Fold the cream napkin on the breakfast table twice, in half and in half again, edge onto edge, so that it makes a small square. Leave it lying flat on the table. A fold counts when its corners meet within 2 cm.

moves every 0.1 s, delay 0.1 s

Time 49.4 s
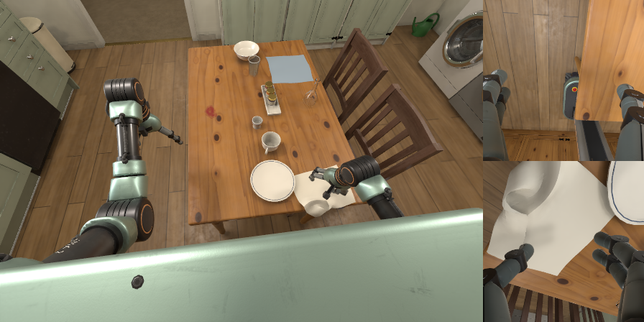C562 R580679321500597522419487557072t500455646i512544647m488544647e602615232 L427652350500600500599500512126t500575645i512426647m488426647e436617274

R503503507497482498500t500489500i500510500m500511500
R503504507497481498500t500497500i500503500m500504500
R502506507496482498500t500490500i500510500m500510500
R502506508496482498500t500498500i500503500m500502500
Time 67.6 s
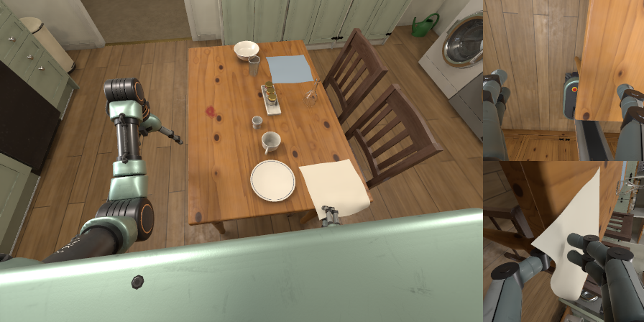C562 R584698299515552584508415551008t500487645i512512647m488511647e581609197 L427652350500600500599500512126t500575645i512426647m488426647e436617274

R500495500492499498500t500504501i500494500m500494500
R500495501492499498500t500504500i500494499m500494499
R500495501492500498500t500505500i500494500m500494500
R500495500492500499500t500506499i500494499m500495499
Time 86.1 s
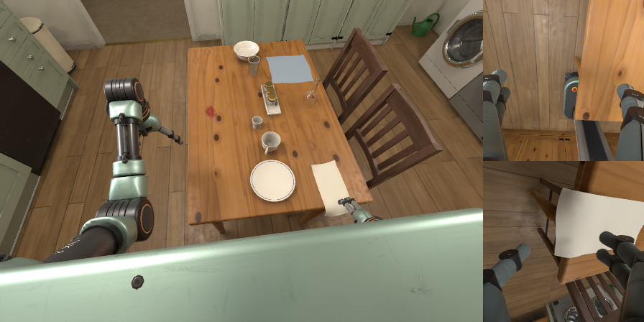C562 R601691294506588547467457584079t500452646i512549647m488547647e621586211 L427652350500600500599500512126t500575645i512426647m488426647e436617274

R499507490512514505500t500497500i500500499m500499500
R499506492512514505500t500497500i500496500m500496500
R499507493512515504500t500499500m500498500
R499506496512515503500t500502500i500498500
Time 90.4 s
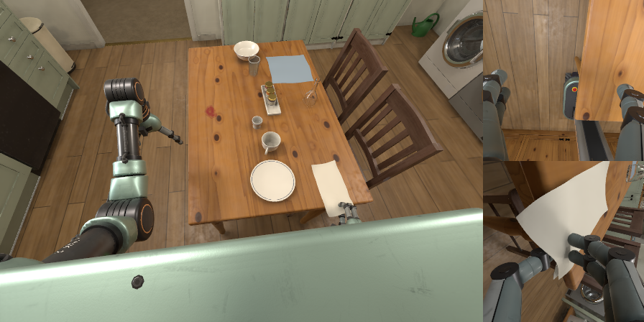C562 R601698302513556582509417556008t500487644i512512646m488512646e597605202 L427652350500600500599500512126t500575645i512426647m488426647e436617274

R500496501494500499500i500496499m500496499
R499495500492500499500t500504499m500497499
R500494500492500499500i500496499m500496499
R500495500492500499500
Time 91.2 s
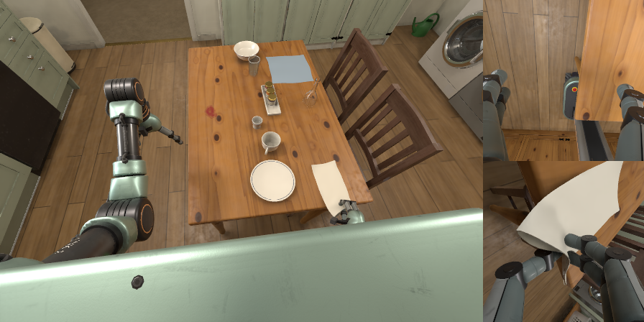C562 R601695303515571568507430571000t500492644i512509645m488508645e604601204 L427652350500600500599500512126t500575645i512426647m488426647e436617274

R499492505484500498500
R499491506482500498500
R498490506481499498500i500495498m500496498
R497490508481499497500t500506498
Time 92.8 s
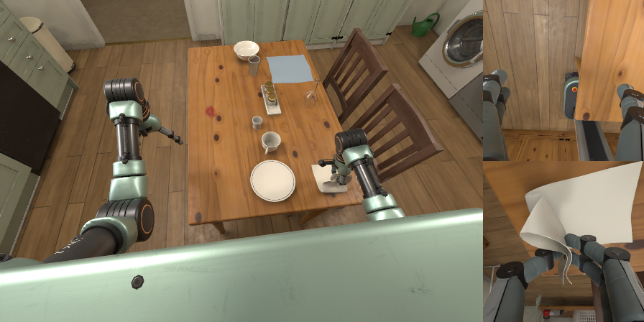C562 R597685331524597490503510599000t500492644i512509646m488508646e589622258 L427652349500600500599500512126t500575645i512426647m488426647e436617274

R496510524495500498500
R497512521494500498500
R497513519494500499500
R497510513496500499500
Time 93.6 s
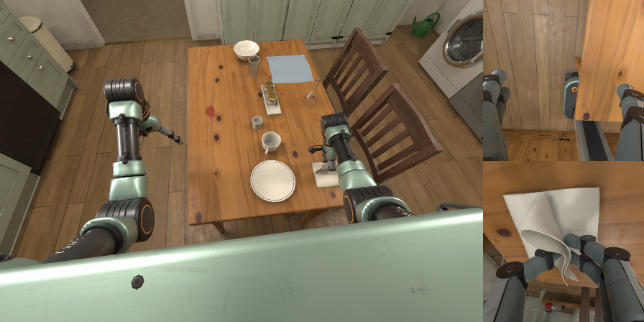C562 R595693346526594477504523597000t500492644i512509646m488508646e577619281 L427652349500600500599500512126t500575645i512426647m488426647e436617273

hold
R500500499501500500500
R501500501504504500500t500505498i500496499m500497499
R502500502507509500500t500500499i500500499m500501500
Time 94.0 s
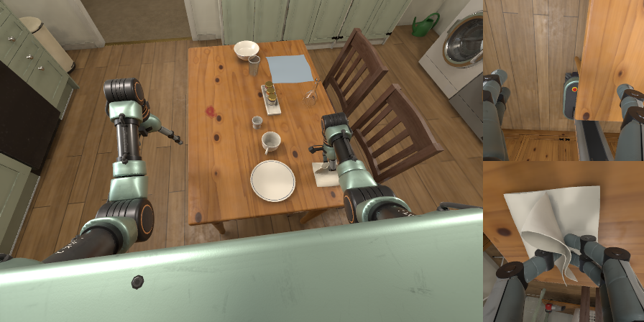C562 R595693346526594477504522597000t500492644i512509646m488508646e577619281 L427652349500600500599500512126t500575645i512426647m488426647e436617274

R501500504509511501500t500488501i500510501m500511501
R500501507509511501500t500493501i500505500m500506501
R498501511509510500500t500487501i500512501m500512501
R496500513508509499500t500496500i500504500m500504500
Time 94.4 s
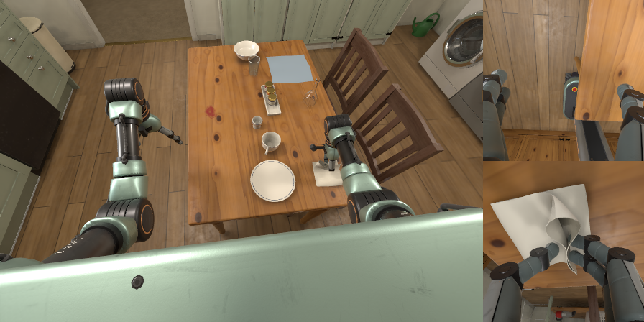C562 R595693348522596485517511598013t500484645i512514646m488514646e579619279 L427652349500600500599500512126t500575645i512426647m488426647e436617274

R493499514506506500500t500491500i500509500m500509500
R491499515505504500500t500497500i500504500m500504500
R490497516t500494500i500506500m500506500
R491495516i500504500
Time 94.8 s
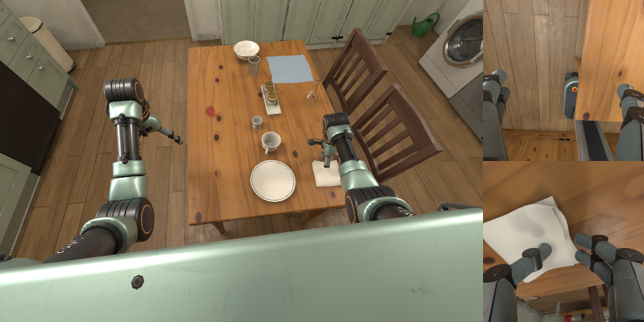C562 R593694355522597492527502596029t500476645i512522647m488522647e577618282 L427652349500600500599500512126t500575645i512426647m488426647e436617274

R496487514t500494500i500506500m500506500
R502480509t500496500i500504500m500504500
R509472504t500491500i500509500m500509500
R517466499t500496500i500504500m500504500
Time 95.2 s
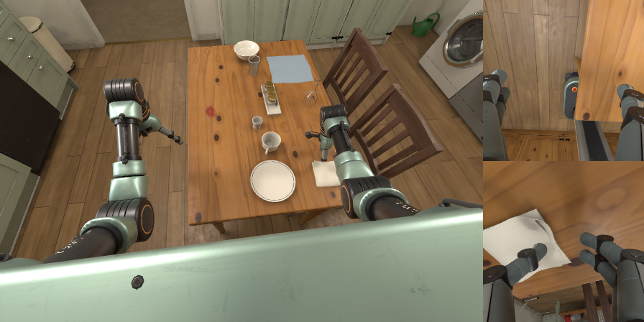C562 R591689361522597492528501596040t500471645i512528647m488528647e575616287 L427652349500600500599500512126t500575645i512426647m488426647e436617273

R524466492501499500500t500490500i500510500m500510500
R530467487502498500500t500497500i500504500m500504500
R534472476503496500500t500490500i500511500m500511500
R535476467504493500500t500497500i500504500m500504500
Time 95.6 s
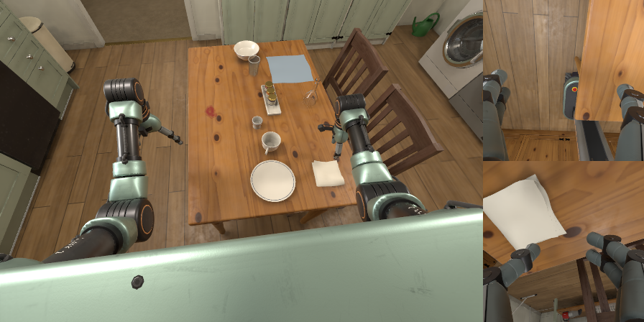C562 R601676358522597494526500597057t500462645i512536647m488536647e585616282 L427652349500600500599500512126t500575645i512426647m488426647e436617273

R535481461505492500500t500489500i500510500m500510500
R532484461506491500500t500488500i500512500m500512500
R518491475504494500500t500489500
R506496490
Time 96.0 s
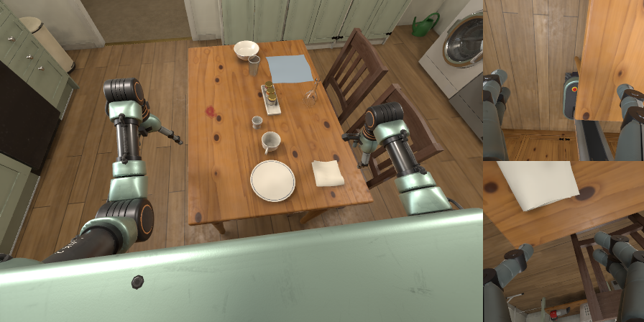C562 R615667344523597505515492599077t500452646i512547647m488547647e608610262 L427652349500600500599500512126t500575645i512426647m488426647e436617274

hold
hold
R499499500
hold
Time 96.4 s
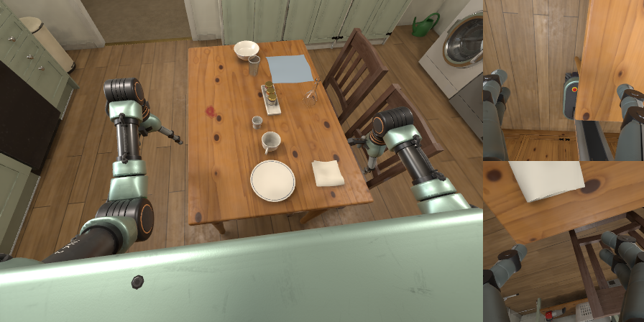C562 R617667342522597506513491599089t500446646i512552647m488552647e612608259 L427652350500600500599500512126t500575645i512426647m488426647e436617274

R495503496499502502500t500507500i500496500m500496500
R485511493499506507500
R477517493499509511500t500512500i500489500m500489500
R474520492499510512500i500489500m500489500
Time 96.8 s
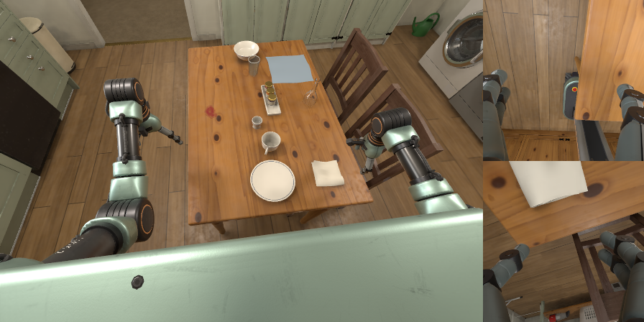C562 R614669341518598504517493598082t500451646i512550647m488550647e611609259 L427652349500600500599500512126t500575645i512426647m488426647e436617274

R476521492499509511500i500489500m500489500
R476524491499508509500t500504500i500488500m500488500
R479524491499505506500t500505500i500488500m500488500
R483521493t500511500i500488500m500488500
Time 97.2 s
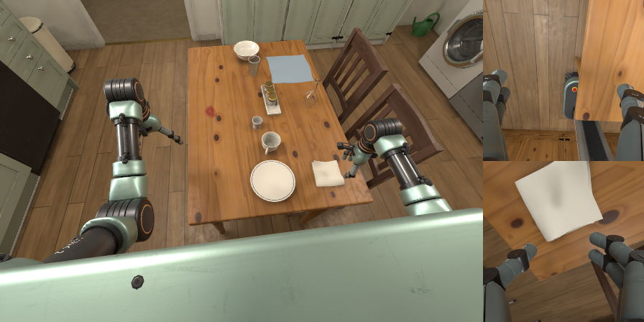C562 R603679338503600501531498595060t500459646i512537647m488537647e606613258 L427652349500600500599500512126t500575645i512426647m488426647e436617274

R488520494t500512500i500488500m500488500
R490520495t500512500i500494500m500494500
R493516496t500506500i500495500m500495500
R497507497t500506500
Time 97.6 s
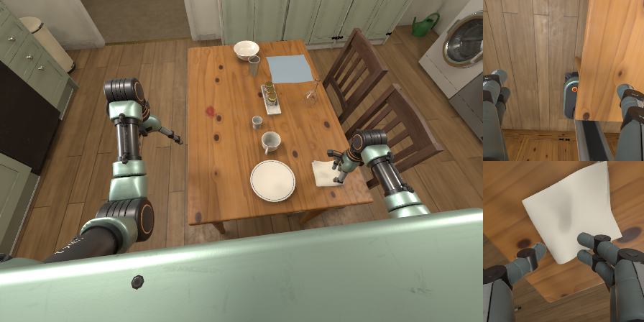C562 R598688336501600500533499595034t500472646i512524647m488524647e600617257 L427652349500600500599500512126t500575645i512426647m488426647e436617274

Rt500503499i500496499m500496499
Rt500508498i500493498m500493498
Rt500501500i500500499m500500499
R499502499501500500500i500502501
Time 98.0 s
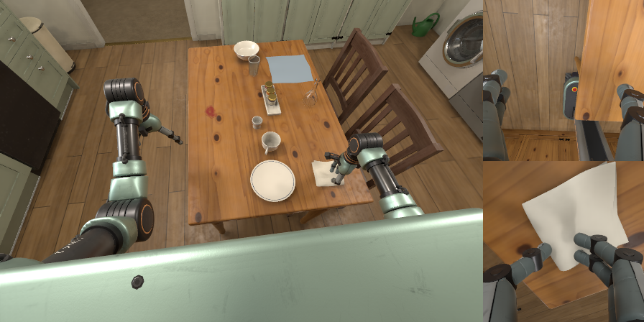C562 R597690335501600501533499595023t500478645i512519646m488519646e599618256 L427652349500600500599500512126t500575645i512426647m488426647e436617274

R499508499502500500500i500503501m500503501
R499511498503500499500
R500511499
R500508499
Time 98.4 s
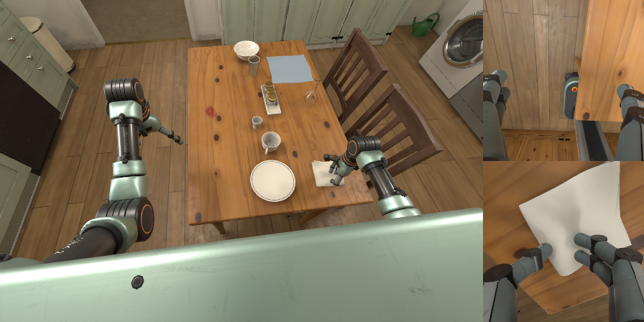C562 R597693335501600503532497595025t500478645i512521647m488521646e598619255 L427652349500600500599500512126t500575645i512426647m488426647e436617274

R500504500
hold
R499500499
R500501500t500497500i500504500m500503500
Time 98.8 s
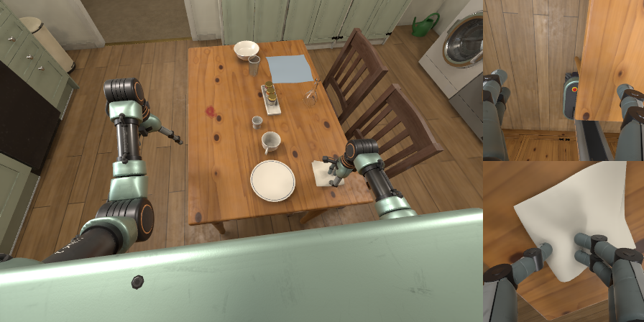C562 R597696335502600504533496594026t500478645i512521647m488521647e597619255 L427652349500600500599500512126t500575645i512426647m488426647e436617274

R500501501
R501500502t500494500i500506500m500506500
R501500503
R501501503t500492500i500506500m500507500
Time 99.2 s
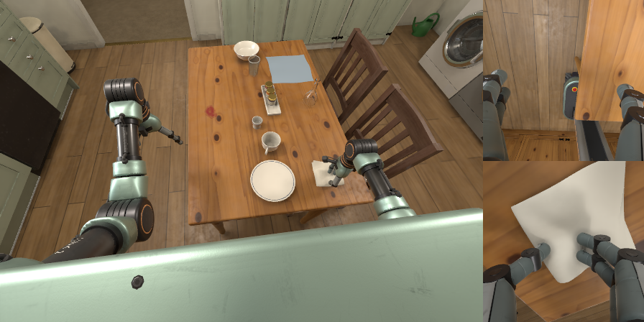C562 R597697336502600504533496594032t500475645i512525647m488524647e596620256 L427652349500600500599500512126t500575645i512426647m488426647e436617274

R501501503t500493500
R501500503t500491500i500507500m500507500
R501500502t500491500
R501500502t500489500i500507500m500507500
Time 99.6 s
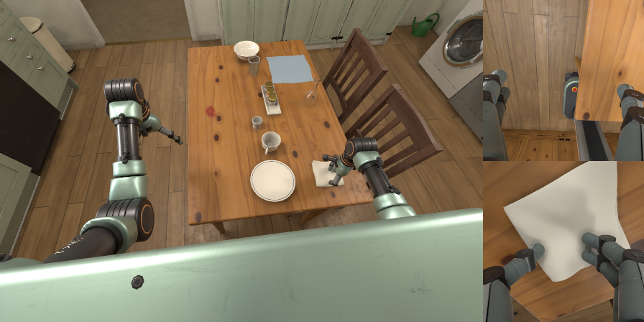C562 R598697338502600504532496595046t500467645i512530647m488531647e596620258 L427652350500600500599500512126t500575645i512426647m488426647e436617274

R501500502t500491500m500505500
R501500502t500489500i500507500m500507500
R501500503i500507500
R501500503t500490500i500510500m500509500
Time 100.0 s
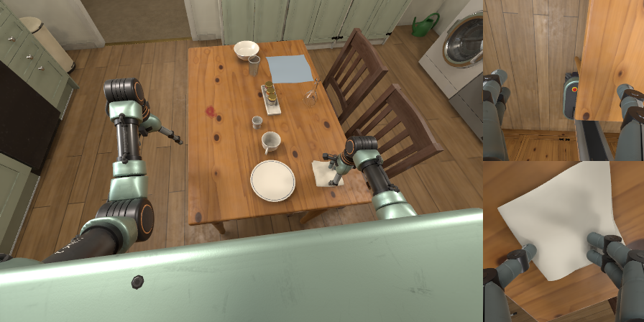C562 R598697339501600504533496594062t500457645i512537647m488537647e595619260 L427652349500600500599500512126t500575645i512426647m488426647e436617274

R501500503t500493500i500509500
Ri500507500m500505500
R500500500t500498500m500501500
Rt500505501i500496500m500496500
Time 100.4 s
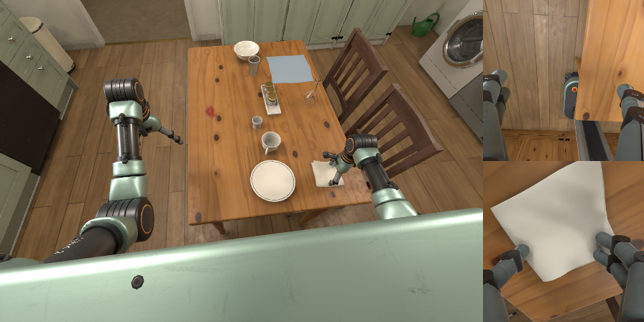C562 R599697341502600504532496595079t500450645i512546647m488545647e595619261 L427652349500600500599500512126t500575645i512426647m488426647e436617274

Rt500514500i500489499m500490499
Rt500521499i500484499m500485499
Rt500520498i500486499m500487499
Ri500489499m500490499
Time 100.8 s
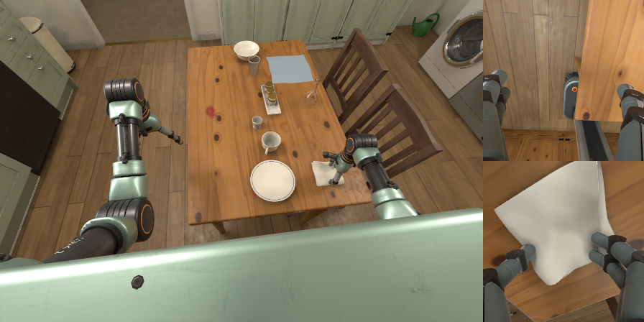C562 R599697341501600503532496595059t500461645i512538646m488536646e595619262 L427652350500600500599500512126t500575645i512426647m488426647e436617274

Rt500507499i500492499m500492499
Rt500503500i500494500m500495500
Rt500501501i500497501
Rt500500501m500499501
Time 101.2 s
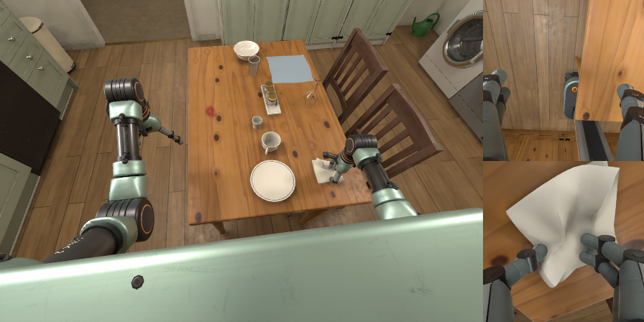C562 R599697341502600504532496595036t500473644i512527645m488526645e595619261 L427652349500600500599500512126t500575645i512426647m488426647e436617274

hold
hold
R499493499t500499500
R499485499t500498500i500502500m500502500
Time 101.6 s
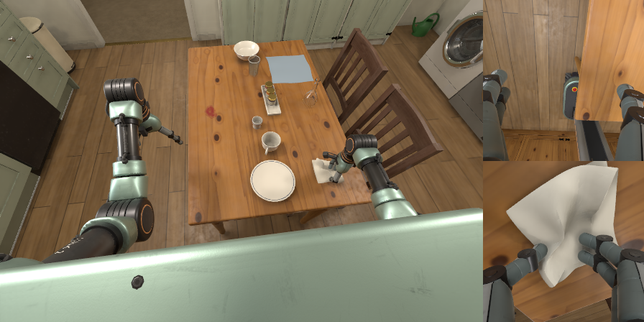C562 R599697341502600504532496594036t500472645i512526646m488525646e595619261 L427652350500600500599500512126t500575645i512426647m488426647e436617274

R499476499t500489501i500511501m500512501
R499470498t500496501i500506501m500507501
R497466498t500490500i500511500m500512500
R496467498t500485500i500515500m500516500
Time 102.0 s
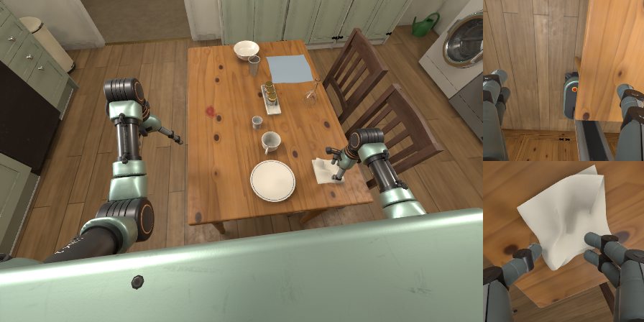C562 R598687340502600504532496594050t500465645i512533647m488533647e598618259 L427652349500600500599500512126t500575645i512426647m488426647e436617274

R497479498t500486500
hold
R500498499
hold
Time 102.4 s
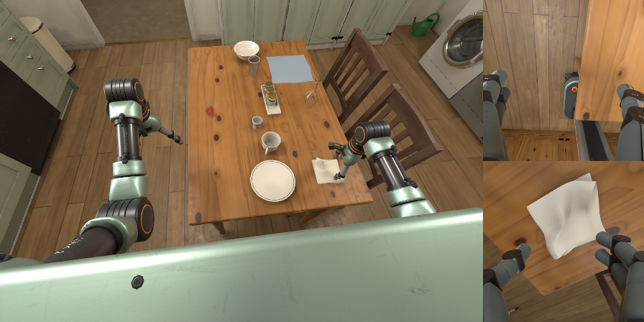C562 R597680340502600504533496594078t500451645i512547647m488547647e602616258 L427652349500600500599500512126t500575645i512426647m488426647e436617274

R500500500t500505500i500496500m500496500
R501510500499499501500t500506500i500490500m500490500
R502521501t500509500i500489500m500489500
R503527502499498500500t500510500i500488500m500488500
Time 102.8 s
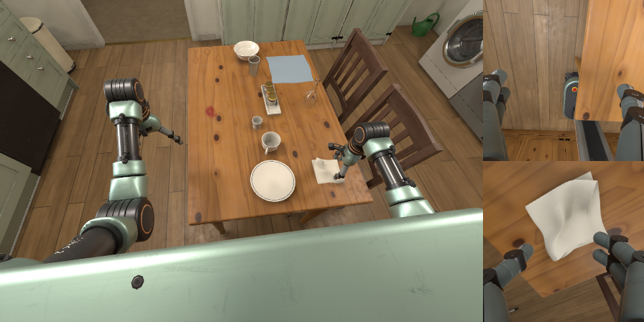C562 R598683340501600503532497595068t500456645i512541647m488542647e601616259 L427652350500600500599500512126t500575645i512426647m488426647e436617274

R502526502t500511500i500495500m500495500
R501523500500499500500t500504500i500495500m500495500
R500518499t500504500m500496500
R500509499t500505499i500494499m500494499
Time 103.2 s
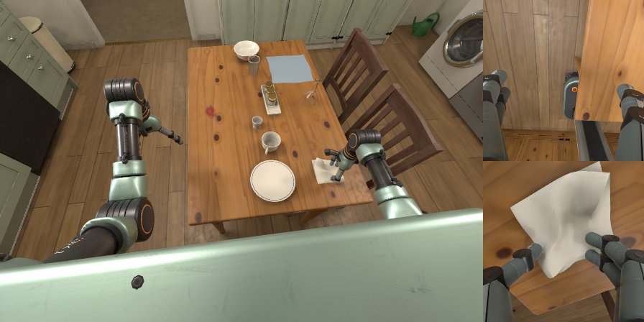C562 R599694341500600502530498595051t500465646i512533647m488534647e596618262 L427652349500600500599500512126t500575645i512426647m488426647e436617274

Rt500502500i500498500m500498500
hold
Ri500501500m500501500
hold
R499499499
R499500499
hold
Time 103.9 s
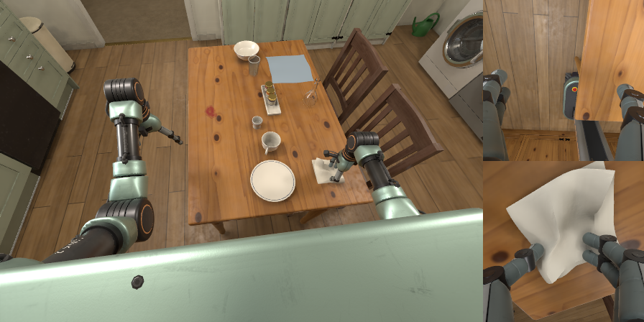C562 R599696341501600502530498595046t500468646i512531647m488531647e595619262 L427652349500600500599500512126t500575645i512426647m488426647e436617274

R500500499
R500500499
R500500499
R500500499
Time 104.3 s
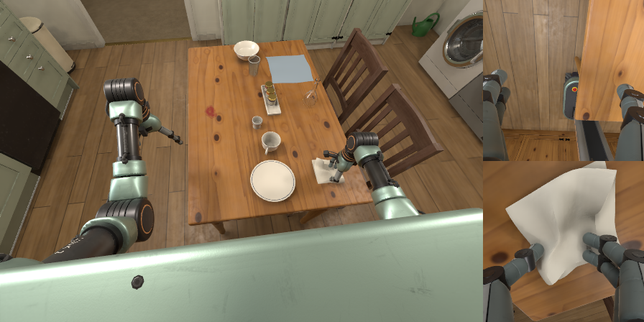C562 R599696341501600502530498595046t500468646i512531647m488531647e595619262 L427652349500600500599500512126t500575645i512426647m488426647e436617274

R499500499
R499500499
hold
hold
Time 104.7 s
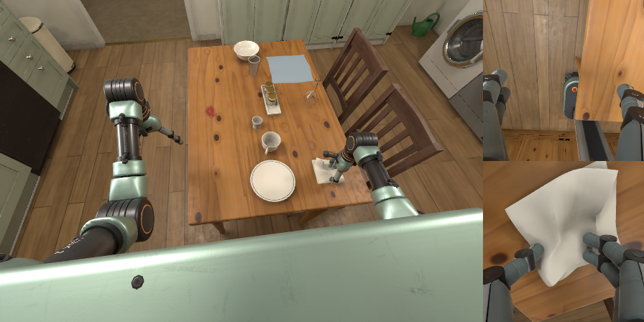C562 R599697341501600502530498595046t500468646i512531647m488531647e595619263 L427652349500600500599500512126t500575645i512426647m488426647e436617274

hold
R499500499
R499502498
R499503498
hold
R499501498
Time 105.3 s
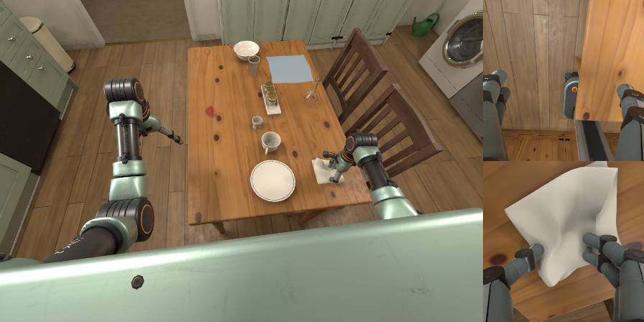C562 R599697341501600502530497595046t500468645i512531646m488531646e595619263 L427652350500600500599500512126t500575645i512426647m488426647e436617274

hold
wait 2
R499500498t500498500i500503500m500502500
R499500499
R500501500t500495500i500505500m500504500
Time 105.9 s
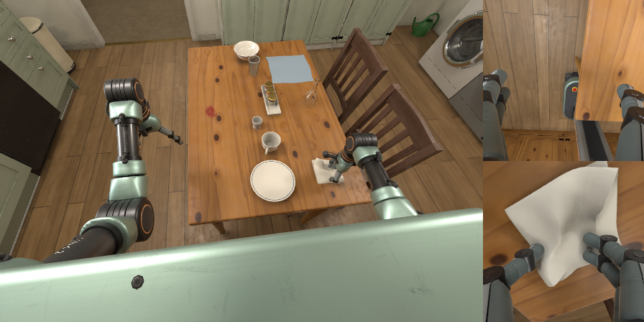C562 R599697341501600502530498595046t500468645i512531646m488531646e594619263 L427652350500600500599500512126t500575645i512426647m488426647e436617274

R500500501m500504500
R500500501t500494500i500507500m500506500
R500500502i500506501m500506501
R500500502t500494500i500508501m500507501
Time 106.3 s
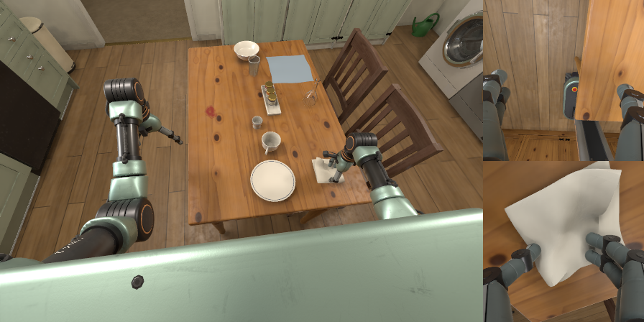C562 R599697342501600502530498595054t500463645i512535646m488535646e594619263 L427652350500600500599500512126t500575645i512426647m488426647e436617274

R500500501
R500500501t500494500i500508500m500507500
R500500501
R500501501
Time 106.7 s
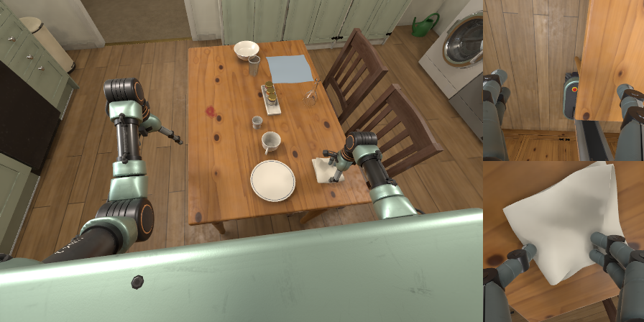C562 R599697343501600502530498595065t500458645i512541647m488540647e594619264 L427652350500600500599500512126t500575645i512426647m488426647e436617274

R500500500t500504500i500498500m500497500
R500500499t500512499i500490499m500490499
Rt500521497i500484498m500484498
Rt500521496i500483498m500483498
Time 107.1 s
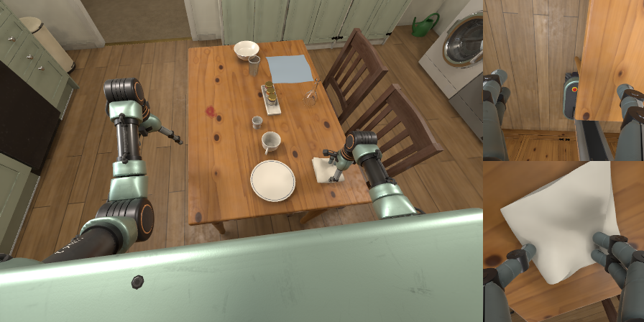C562 R599697343501600502530497595063t500460645i512541646m488540646e594619265 L427652350500600500599500512126t500575645i512426647m488426647e436617274

Rt500512498
Rt500505500i500492500m500493500
Rt500501502
Rt500499502i500498501m500498501
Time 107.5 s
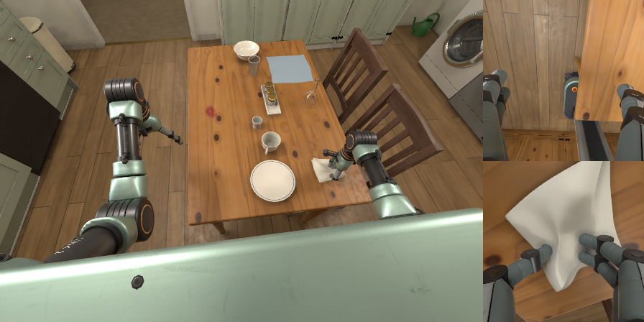C562 R599697343501600502530498595029t500478643i512525645m488524645e594619265 L427652349500600500599500512126t500575645i512426647m488426647e436617274

hold
hold
Rt500499501
R499501499500499500500t500498501i500501501m500501501
R500501500t500489501i500509501m500510501
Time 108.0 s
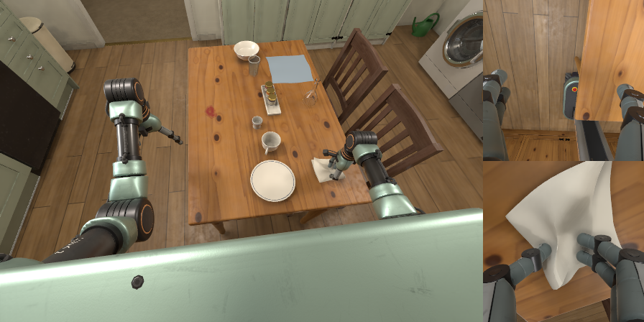C562 R599697343501600502530498595029t500477645i512524646m488523646e594619265 L427652349500600500599500512126t500575645i512426647m488426647e436617274

Rt500479501i500519501m500520501
Rt500478500i500520500m500521500
Rt500481500i500519500m500519500
Rt500487499i500514499m500514499
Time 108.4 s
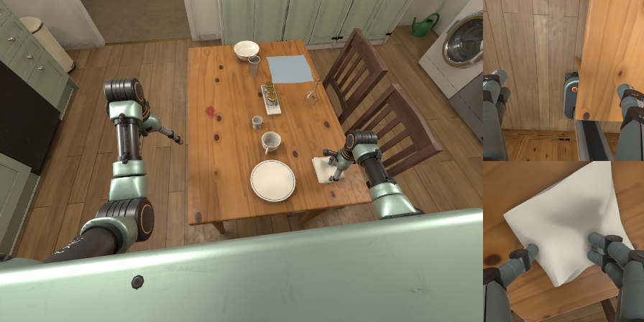C562 R599697344501600502529498596063t500459645i512539646m488540646e594619265 L427652350500600500599500512126t500575645i512426647m488426647e436617274

Rt500489500i500510500m500510500
Ri500507500
Rt500491500i500506500m500505500
Rt500496500i500502500m500502500
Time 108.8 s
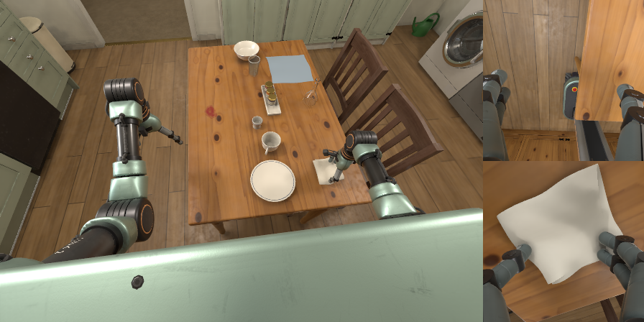C562 R599697343501600502529498596081t500452645i512550646m488550646e594619265 L427652349500600500599500512126t500575645i512426647m488426647e436617274

R500501499t500501500i500499500m500499500
R500500500
Rt500505501i500495501m500496501
Rt500509501i500493501m500493501
Rt500511500i500492500m500492500
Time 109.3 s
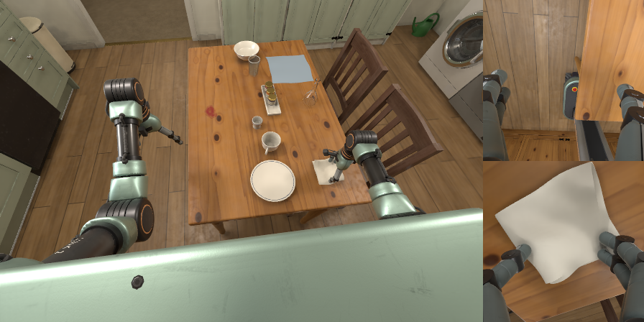C562 R599697344501600502529498596079t500453645i512549646m488549647e594619265 L427652349500600500599500512126t500575645i512426647m488426647e436617274

Rt500508499
Ri500496500
Rt500504500i500494500m500494500
hold
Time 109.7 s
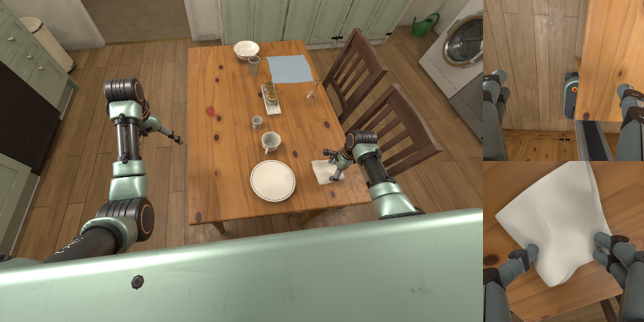C562 R599697344501600502529498596065t500461645i512543646m488544646e594619265 L427652349500600500599500512126t500575645i512426647m488426647e436617274

Rt500502500i500496500
Ri500497500
Rm500497500
R500500499
R500494499t500499500i500499500m500499500
R500488499t500496500i500501500m500501500
